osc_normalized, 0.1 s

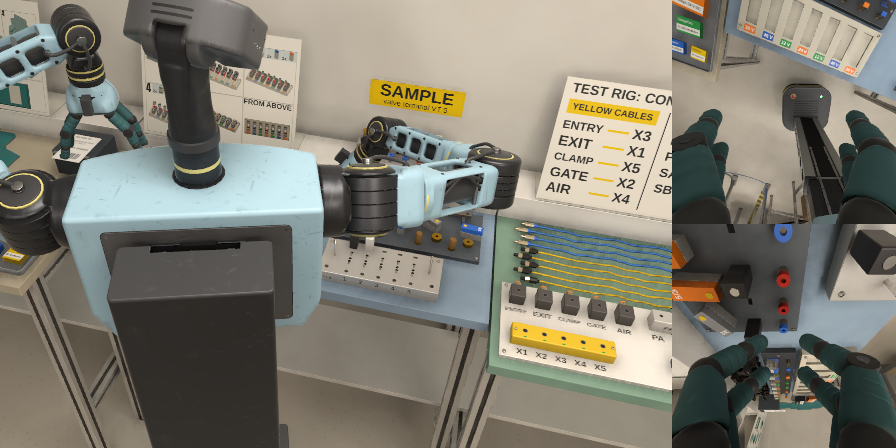R 496 -242 97, 16 48 -86, -94 33 1, 28, tips 18 -22 131, 19 22 131, -19 22 131, -19 -22 131. L 363 203 341, 0 0 -100, 0 -100 0, 112, tips 19 66 131, 19 -66 131, -19 -66 131, -19 66 131. Base. Camera -620 -89 992, 75 -11 -66, -11 -99 4

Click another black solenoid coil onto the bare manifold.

[0.092, 0.064, -0.017, 0.000, 0.000, 0.000, 0.49, 0.000, 0.000, 0.000, 0.000, 0.000, 0.000, 0.000, 0.000, 0.000, 0.000, 0.000, 0.000, 0.000, 0.000, 0.000, 0.000, 0.000, 0.000, -1.00, 0.000, 0.000, 0.000, 0.000, 0.000, 0.000, 0.000, 0.000, 0.000, 0.000, 0.000, 0.000, 0.000, 0.000, 0.000]
